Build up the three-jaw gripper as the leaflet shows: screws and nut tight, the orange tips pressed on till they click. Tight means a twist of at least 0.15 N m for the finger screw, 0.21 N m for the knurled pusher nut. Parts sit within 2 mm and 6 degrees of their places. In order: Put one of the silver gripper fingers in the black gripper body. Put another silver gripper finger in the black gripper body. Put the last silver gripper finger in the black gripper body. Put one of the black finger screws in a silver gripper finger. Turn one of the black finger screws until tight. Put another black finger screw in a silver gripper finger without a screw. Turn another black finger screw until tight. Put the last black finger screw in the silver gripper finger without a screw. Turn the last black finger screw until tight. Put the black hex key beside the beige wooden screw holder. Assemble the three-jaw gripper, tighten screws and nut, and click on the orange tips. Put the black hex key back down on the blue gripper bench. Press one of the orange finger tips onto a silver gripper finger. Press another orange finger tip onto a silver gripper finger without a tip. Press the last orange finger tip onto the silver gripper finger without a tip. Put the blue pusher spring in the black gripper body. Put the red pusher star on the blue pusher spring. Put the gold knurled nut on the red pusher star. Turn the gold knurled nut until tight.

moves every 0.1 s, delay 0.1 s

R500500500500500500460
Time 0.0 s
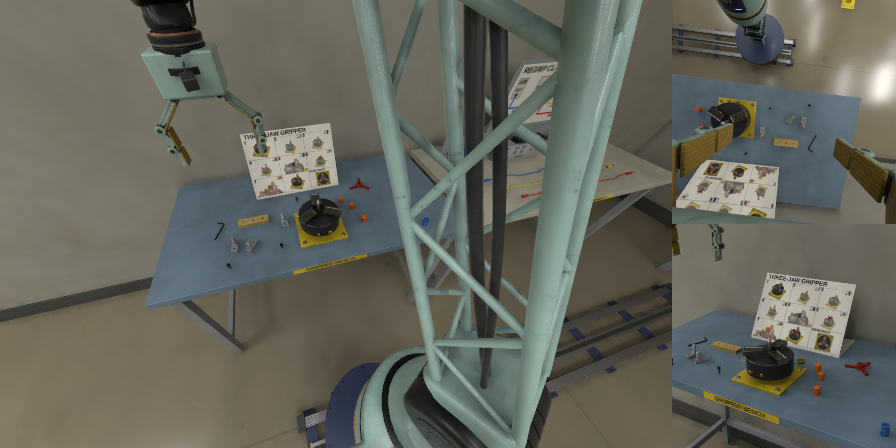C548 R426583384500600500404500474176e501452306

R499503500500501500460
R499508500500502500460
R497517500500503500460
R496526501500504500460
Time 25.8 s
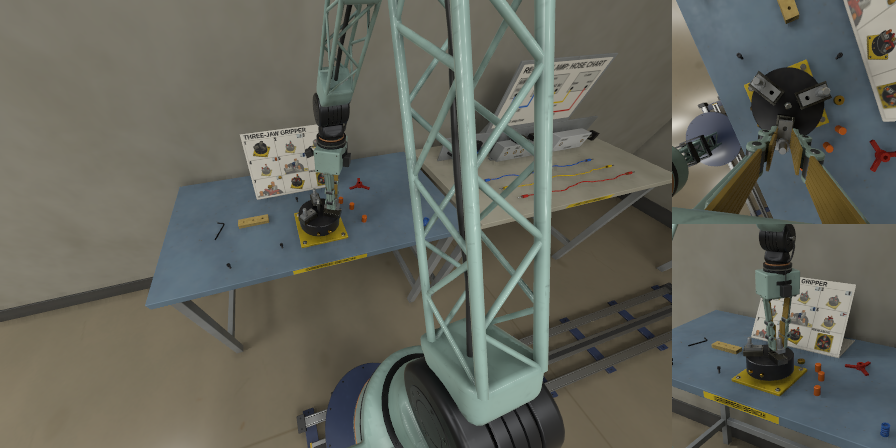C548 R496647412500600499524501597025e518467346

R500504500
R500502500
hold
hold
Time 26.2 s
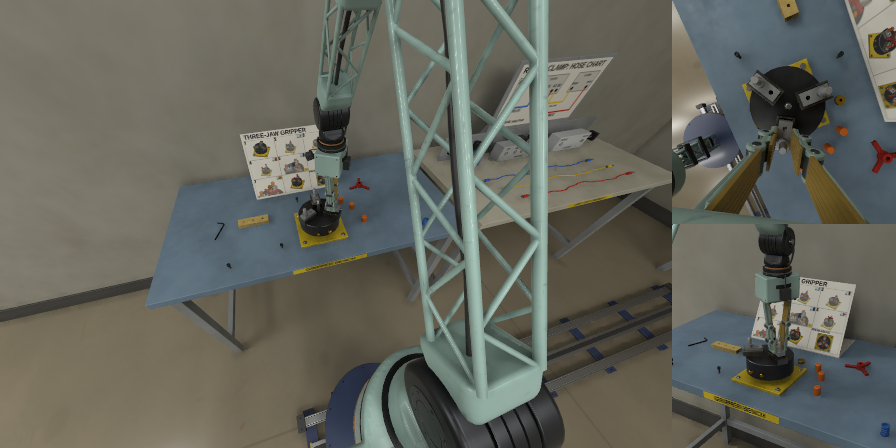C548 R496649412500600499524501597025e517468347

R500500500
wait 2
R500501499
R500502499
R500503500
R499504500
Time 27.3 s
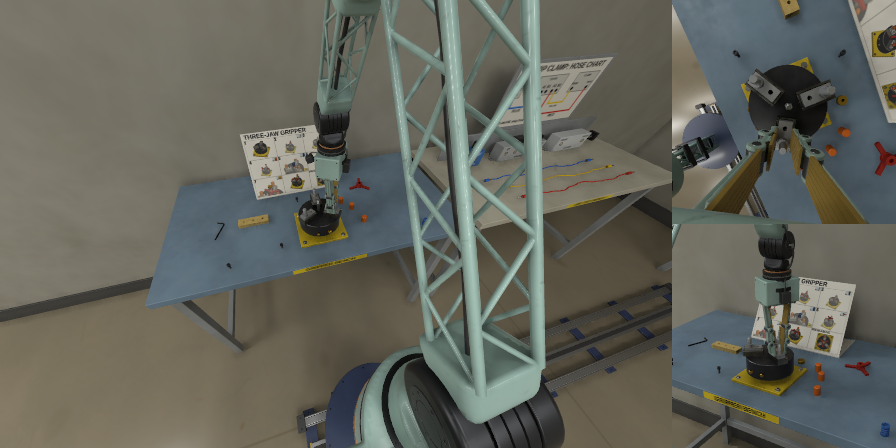C548 R495652412500600500524501597025e517469349

hold
hold
R500500500
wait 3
R500500500500500500514
R500501500500500500513
hold
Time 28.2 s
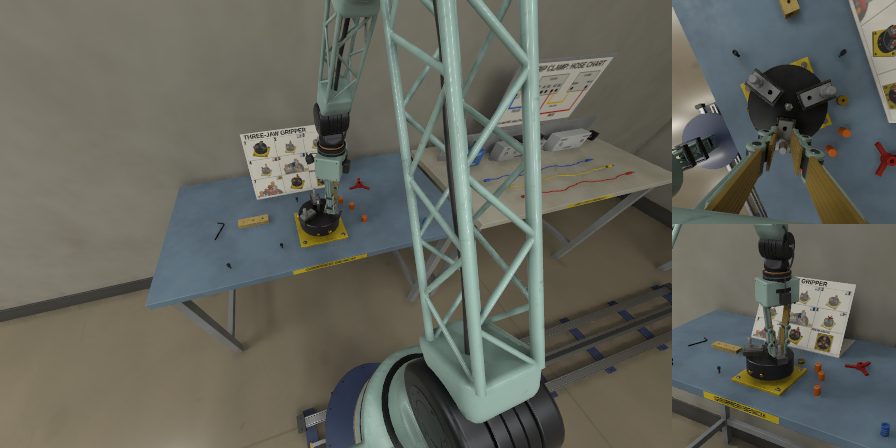C548 R496652412500600500524500597025e517469349

hold
hold
hold
hold
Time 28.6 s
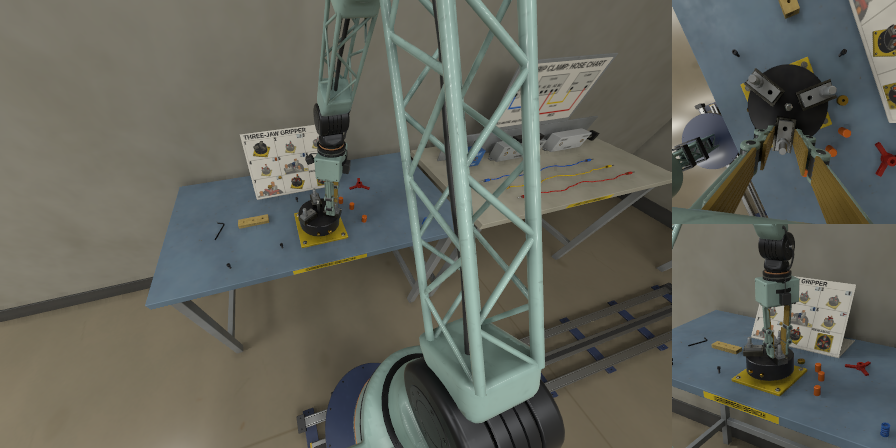C548 R496652412500600500524501597039e517470350

hold
R500497500
R500492500
R500484499
R498477499500499500494
R492473496500497500500
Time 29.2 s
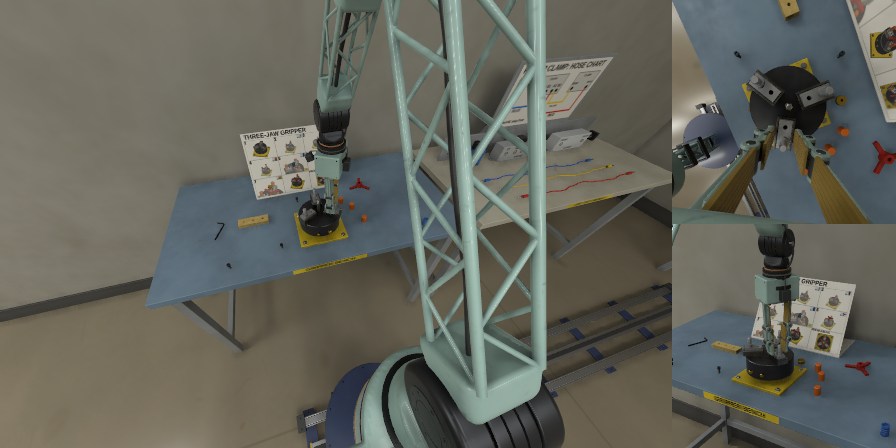C548 R495647411500600500523500597039e518466345

R484473493500495500500
R475477488499492500500
R467484483499490500500
R458494478499489500500
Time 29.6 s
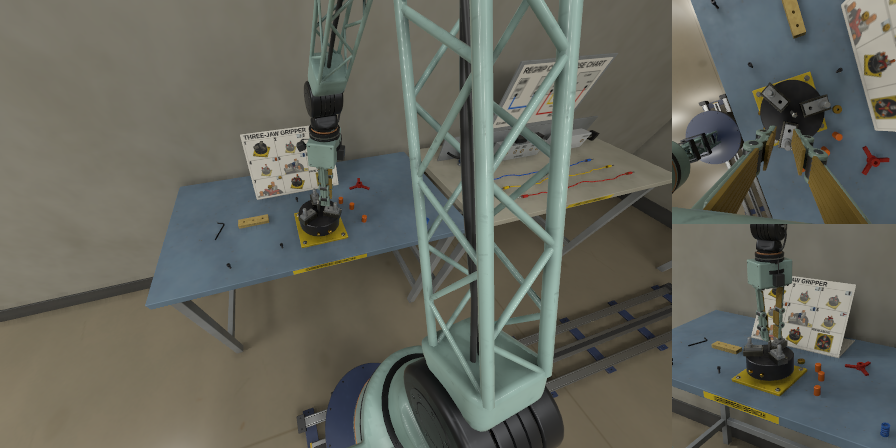C548 R489637408499600500516500599033e516462338

R451502474500488500500
R448510474500487500500
R448514473499487501500
R448518474499487502500
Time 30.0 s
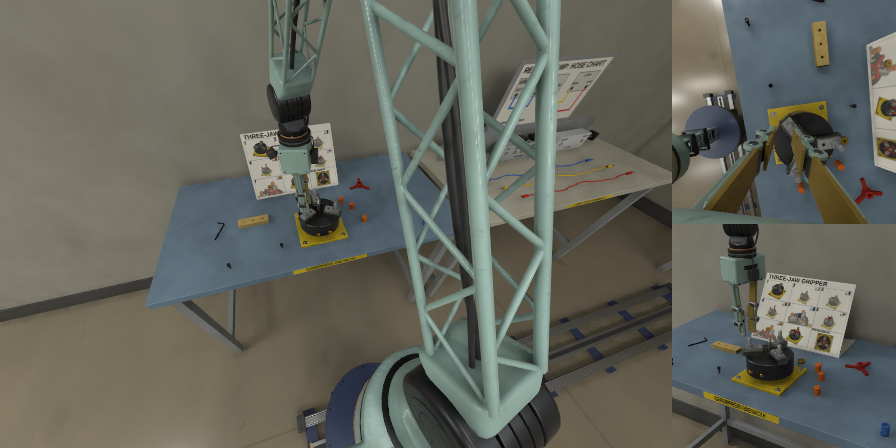C548 R469637398501600501498499600033e505461332

R449520474499487502500
R449521474499487502500
R449522474499487502500
R449522473499487502500
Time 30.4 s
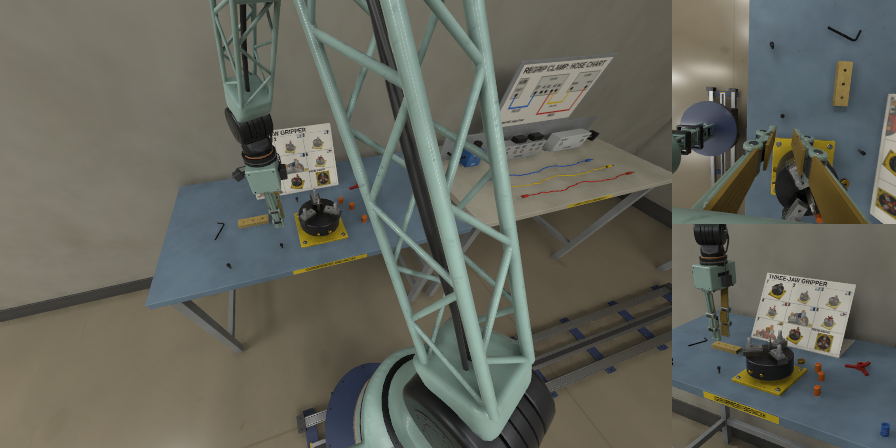C548 R446645386502600501478500597033e489466330

R449522473499487502500
R449521474499488502500
R450521475499488502500
R454521477499488503500
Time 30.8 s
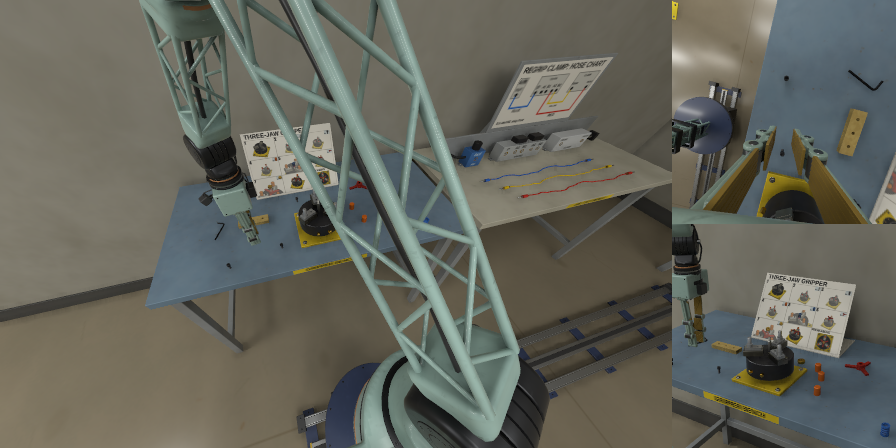C548 R421655373503600501457501590033e468476326

R459521479499489503500
R468519483499492503500
R476518488500494502500
R486517493
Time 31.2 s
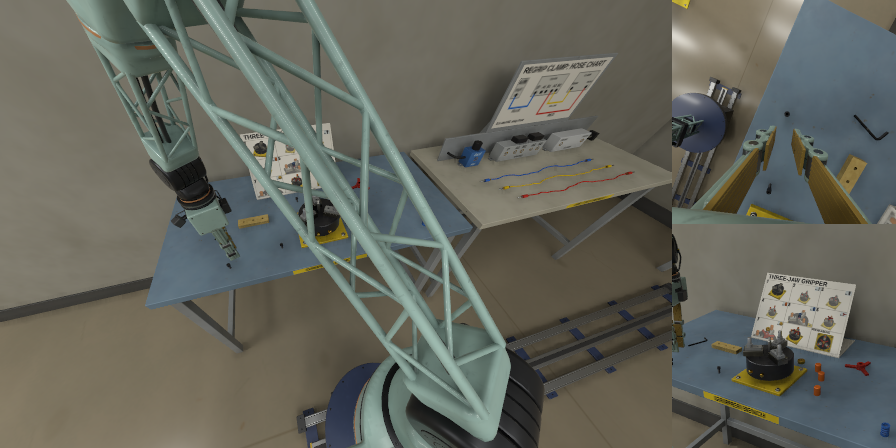C548 R406663365502600500445501584033e458481324

R493514497499499502500
R498511499
R500509500
R501506500
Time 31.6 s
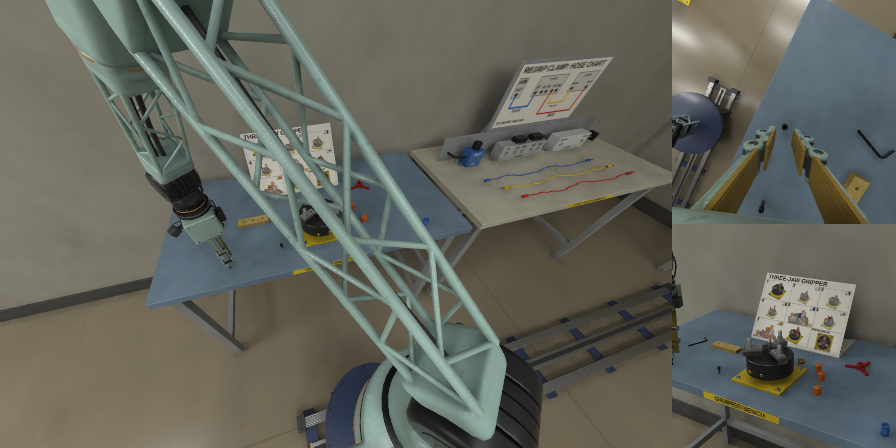C548 R402669363501600500442501582033e453486325

R500504501
hold
hold
hold
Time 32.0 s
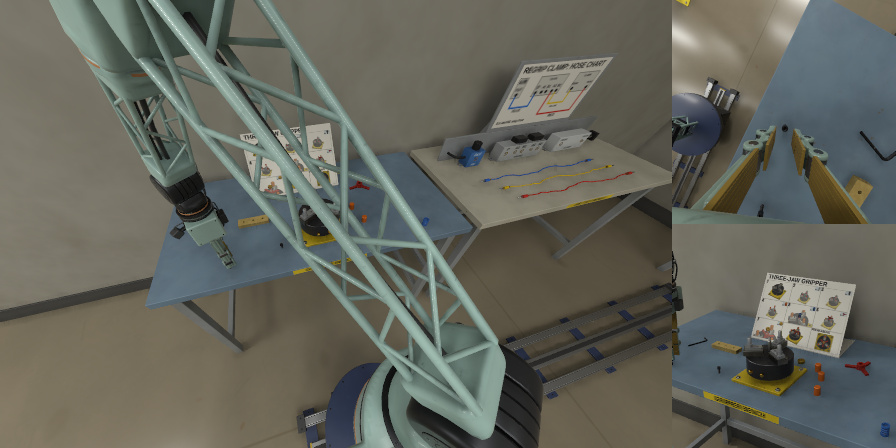C548 R402671363500600500442500582033e453487326

R500502500
R500505500
R499508499
R499509499501500501500
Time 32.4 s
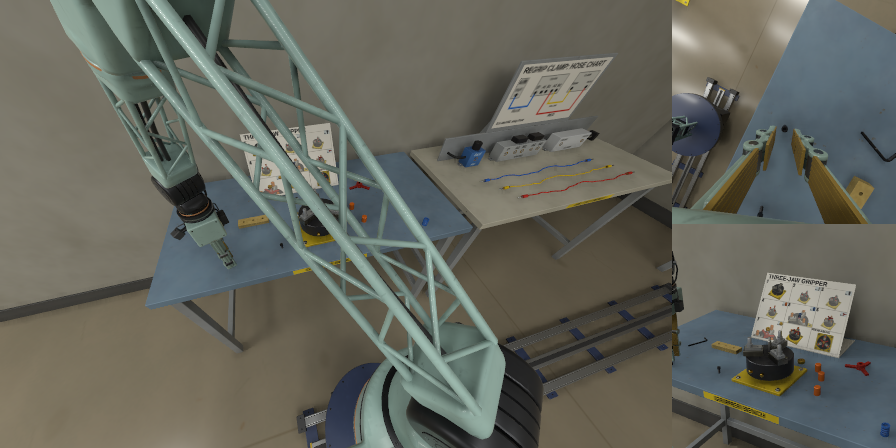C548 R402673363500600500442500582033e452488326

R499507500
R500503500
R500501500
hold
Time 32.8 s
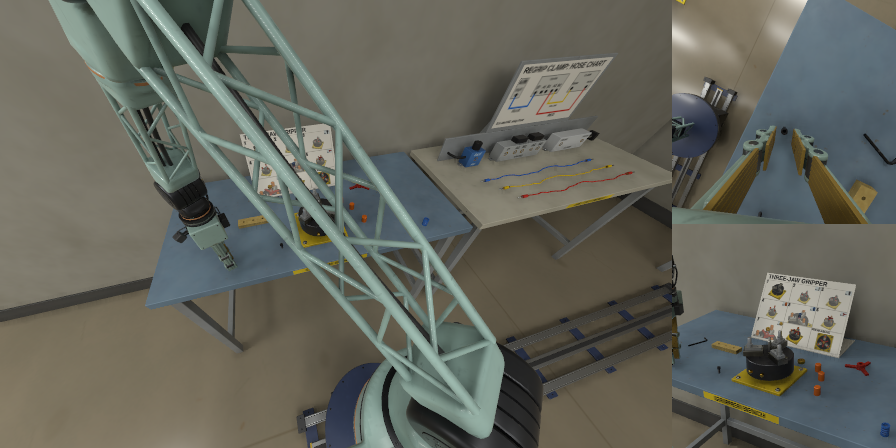C548 R401675363500600501442499582033e451489327

R500500500500500500468
hold
hold
hold
hold
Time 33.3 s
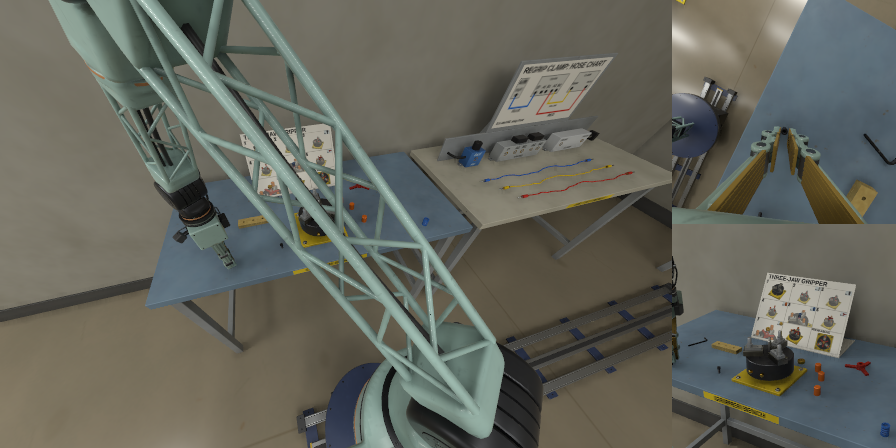C548 R401675363500600501442499582011e451489327

hold
hold
hold
R500498500
R501494501500499500500
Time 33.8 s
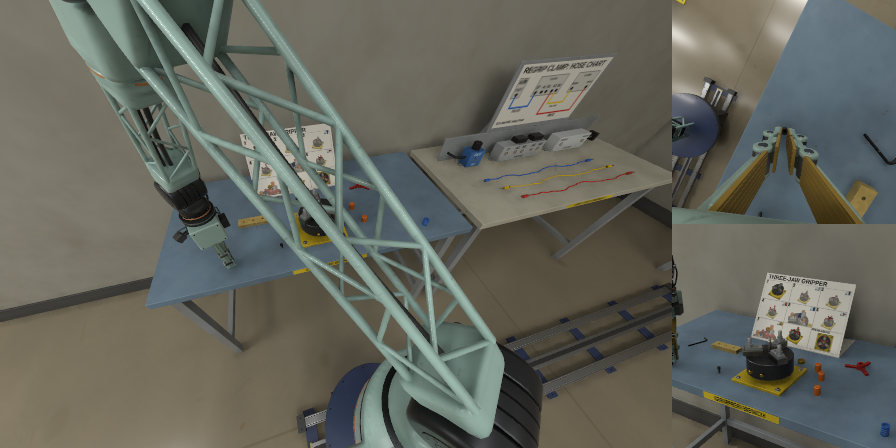C548 R402675363500600501442499582011e451489327

R505489503500498500500
R511484506500496500500
R519480512499493500500
R526476517499491499500
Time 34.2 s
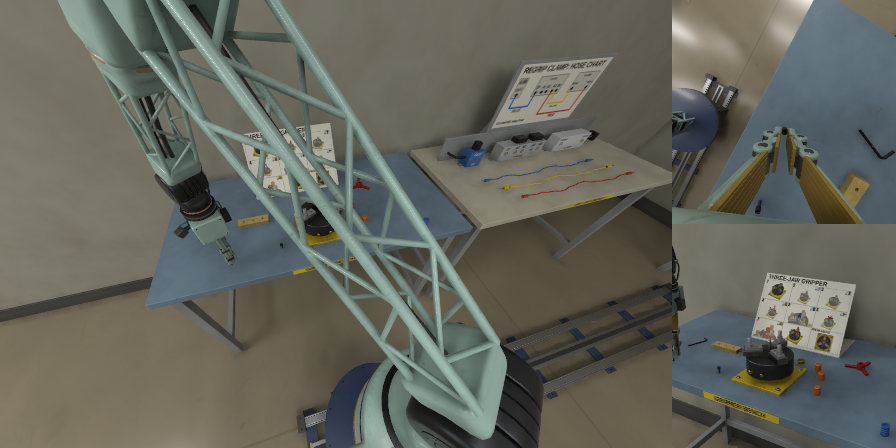C548 R406668366499600501437499578011e457484327

R533474522499488499500
R539474525500486499500
R544474528500485499500
R545474529500484499500
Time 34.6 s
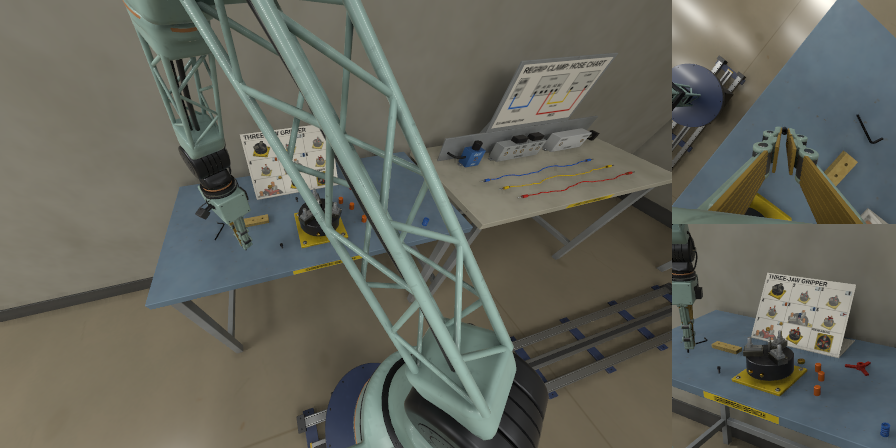C548 R423657376498600500422498563011e473475330

R545474529501484498500
R545475529501484498500
R545474529501484498500
R546474529500484498500
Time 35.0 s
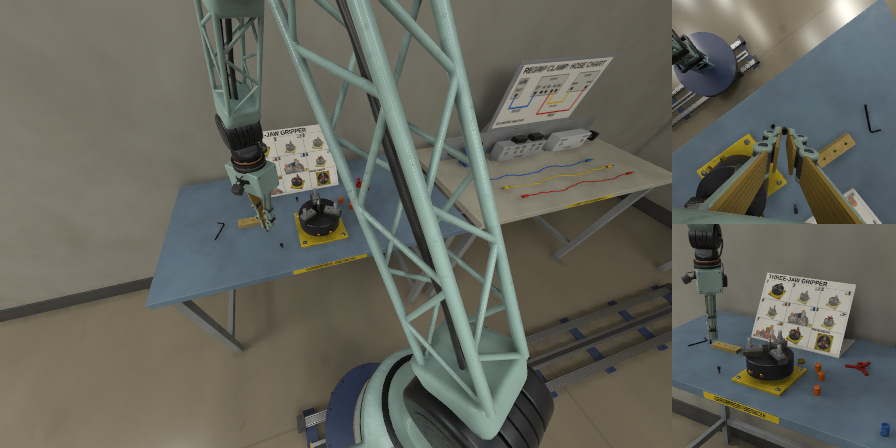C548 R443645389497600500409497541011e490467332

R545474529500483497500
R545476530501483497500
R543480528501484498500
R539486525501484498500
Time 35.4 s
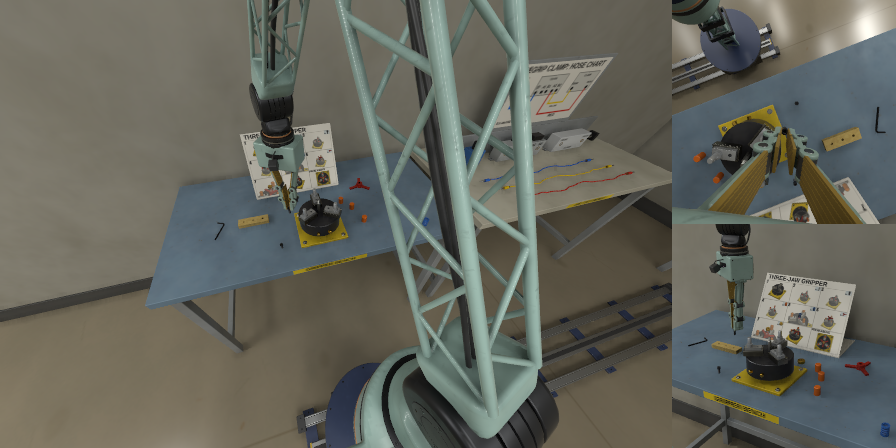C548 R462634402497600499401497517011e504463333

R531495521501485498500
R524505516501487498500
R516514511501490498500
R509518506501492499500
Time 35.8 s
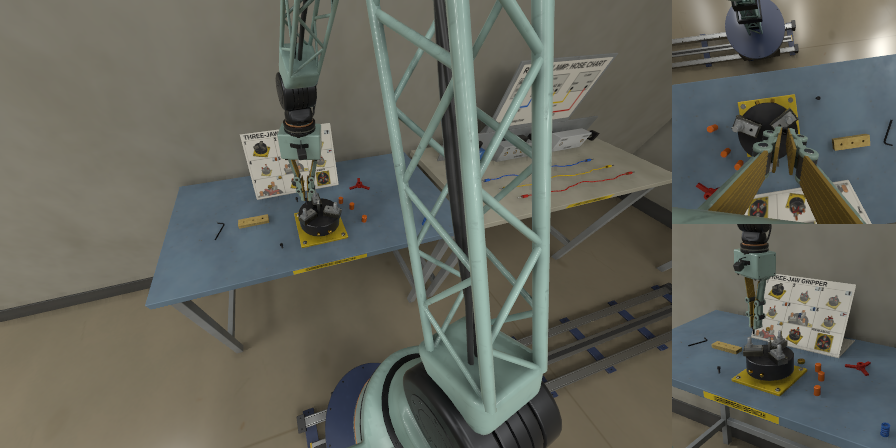C548 R473634409498600499400498498011e509463336

R503518502501495499500
R501515500501498499500
R499511500
R499507500
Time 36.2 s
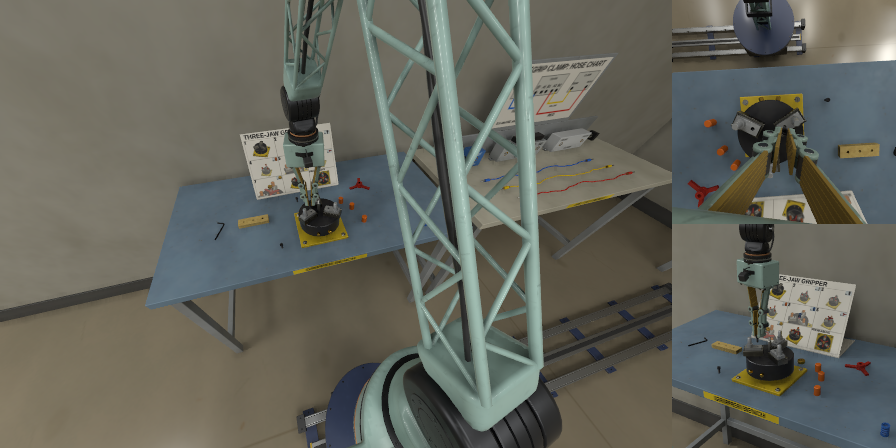C548 R475642410499600499400499492011e508466341

R500504500
R500502500
R500501500
R500501500
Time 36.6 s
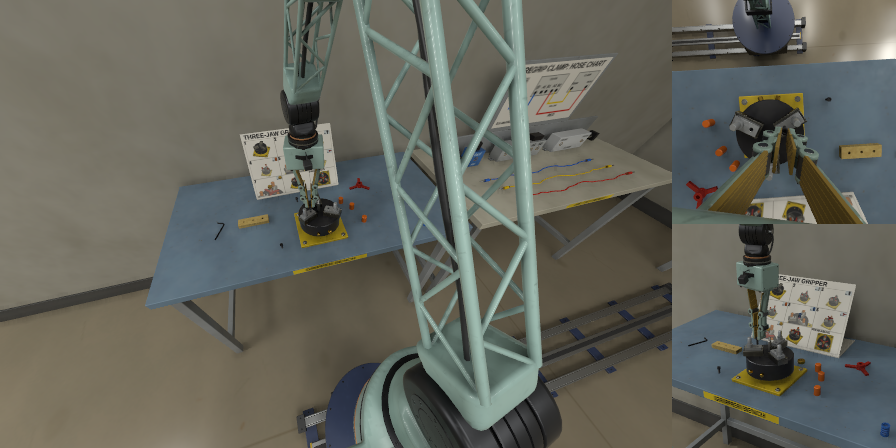C548 R474643410499600500400499492011e507467342

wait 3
R500501500
R500503501
R500505501
R500505500
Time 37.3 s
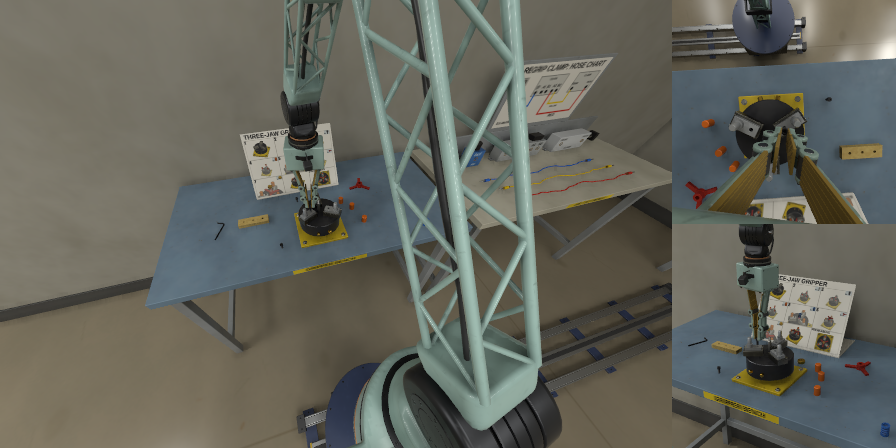C548 R474644410499600500400499492011e507468343

R500505500
R500505500
R500505500
R500505500
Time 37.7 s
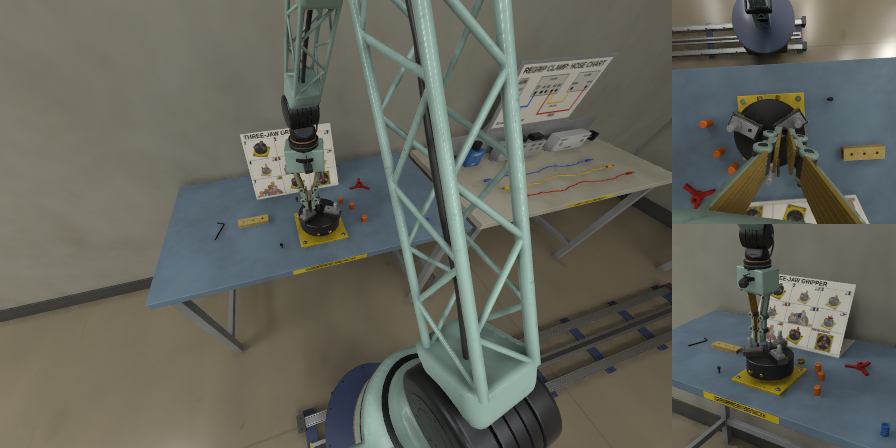C548 R474647410499600500400499492011e506469344

R500505500
R500505500
R500503500
R500502500
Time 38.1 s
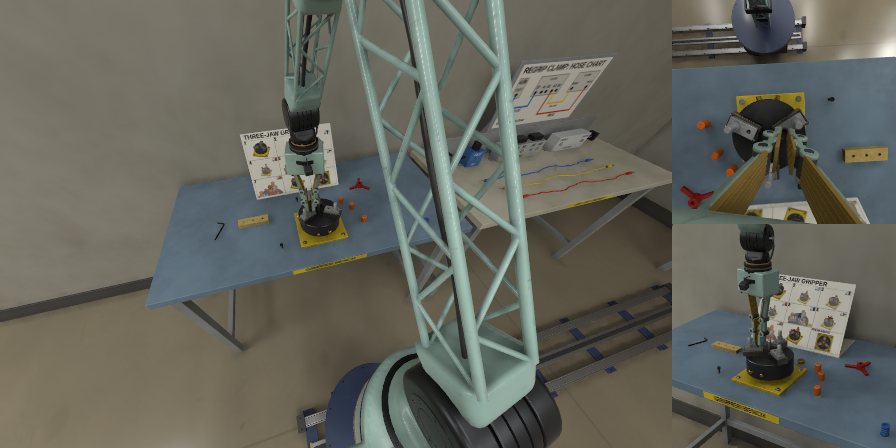C548 R474649410499600499400499492011e506470346

hold
hold
R502501500500516500500
R503501500500532499500
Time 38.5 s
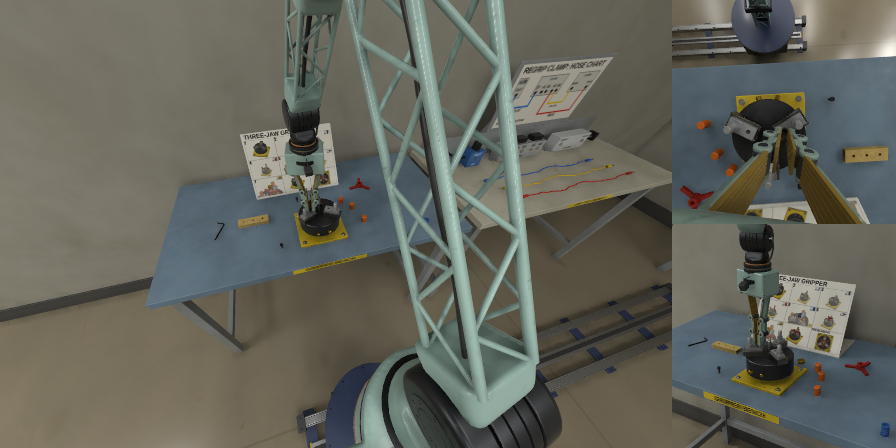C548 R474649410499600500400499495011e506470346

R503501500500539499500
R503501499500540499500
R503501499500540500500
R503501498500540500500
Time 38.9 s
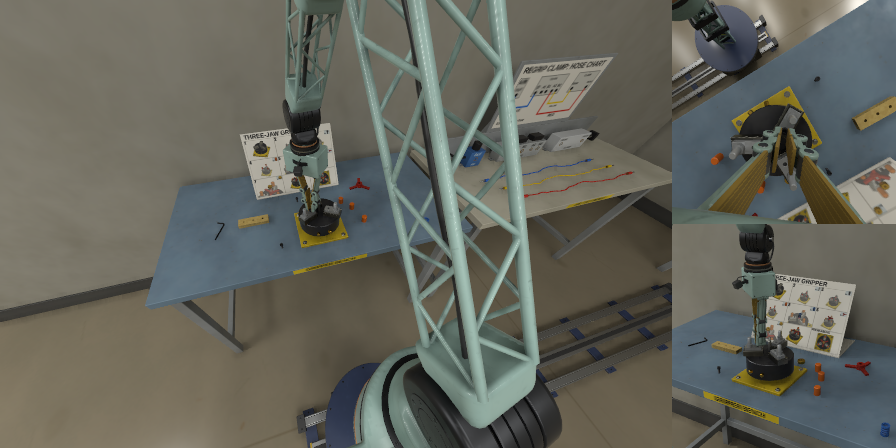C548 R476649410500600500411500545011e506470345

R503501498500540500500
R502501498500539499500
R502501497499540499500
R501501497499540500500
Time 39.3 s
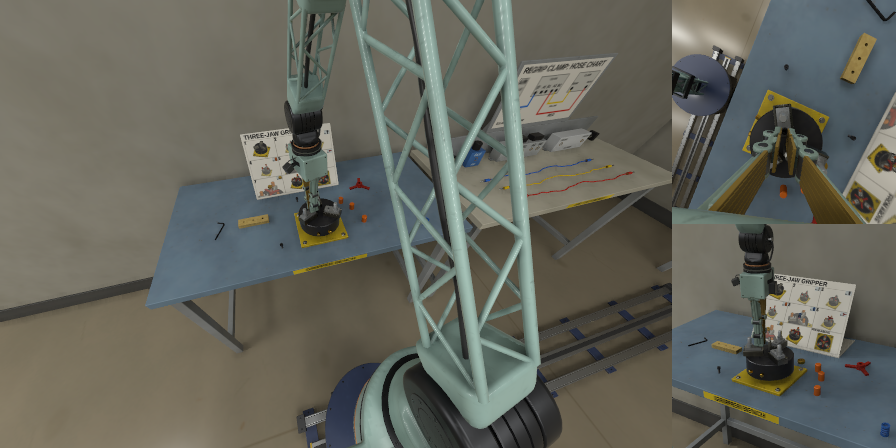C548 R477649408500600501460499592011e506469345

R501501497499538501514
R501501498500523500508
R501501500500504499500
R500501501499484499500
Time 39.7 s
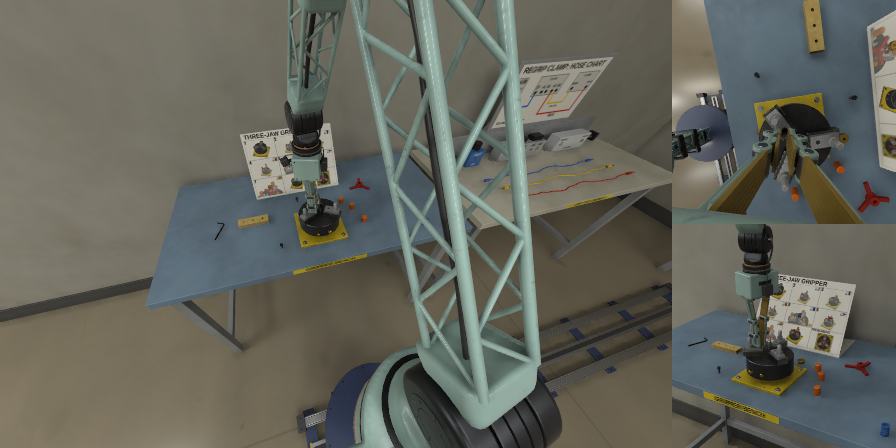C548 R477649407500600501503499600019e507469344

R499500503499468500500
R499499503500461500500
R499499503500460500500
R498500503500461500500
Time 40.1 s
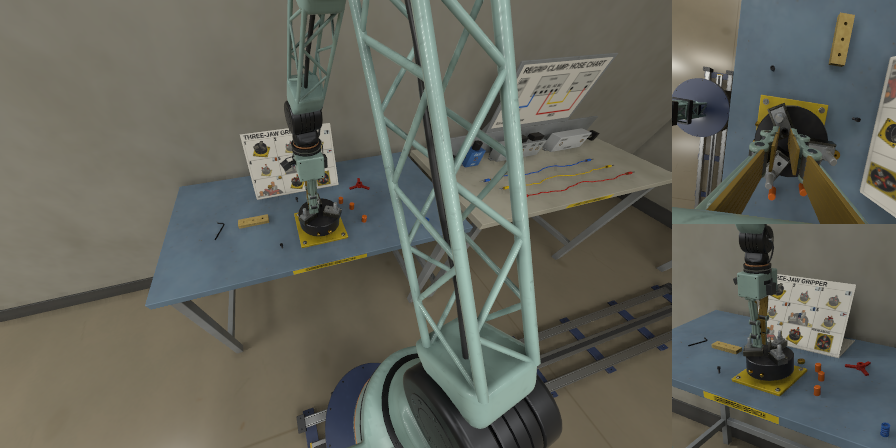C548 R477649408500600500463500593019e506469345

R498500503500461500500
R498500503500461500500
R497500502500461500500
R497501501500461500500
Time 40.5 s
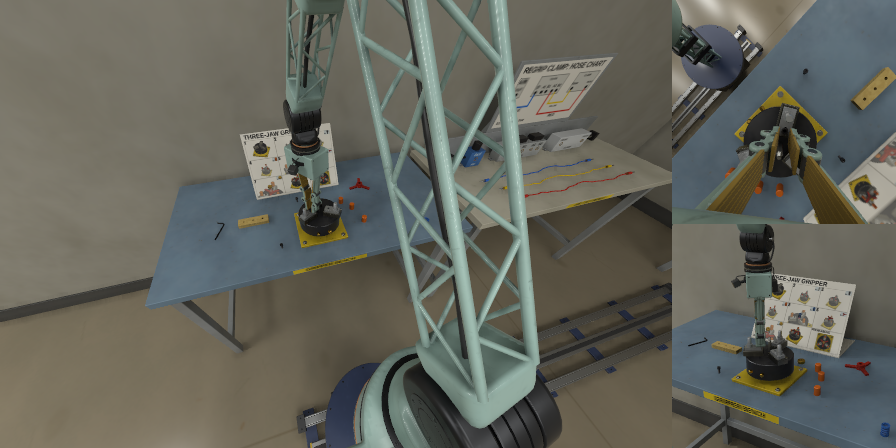C548 R476649410500600500413500549019e506470346

R497500500500461500500
R497500500500463500481
R498500500500477500500
R499501500500496500500
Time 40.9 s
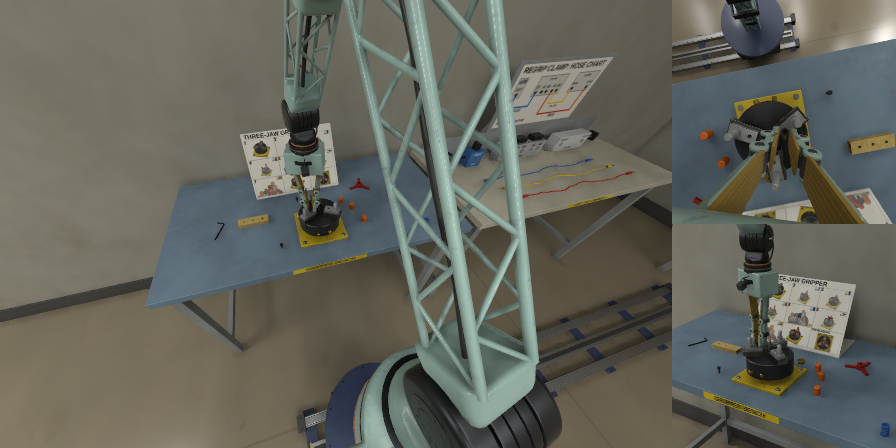C548 R475649410500600500400500499019e505470346

R501500500500517500500
R503500500500532500500
R504500499500539500500
R504500499500540500500
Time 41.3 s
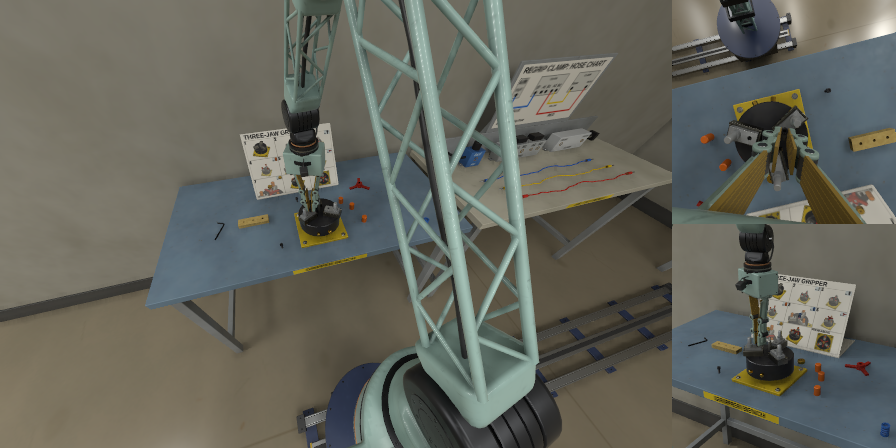C548 R475649410500600500401500517012e506470346

R503500498500539500500
R503500498500539499500
R502500498500539499500
R502500497499539500500
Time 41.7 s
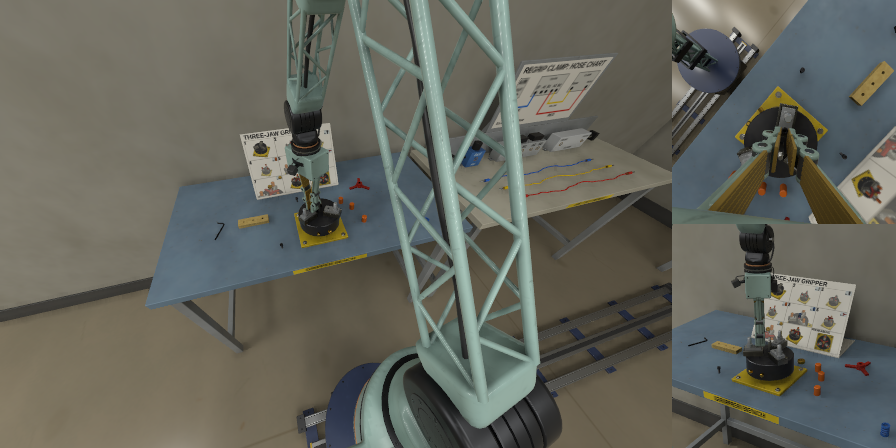C548 R476649409500600501430499571012e506469345

R502500497499539501500
R501500497500539500500
R501500497500537499514
R500500498499522499507
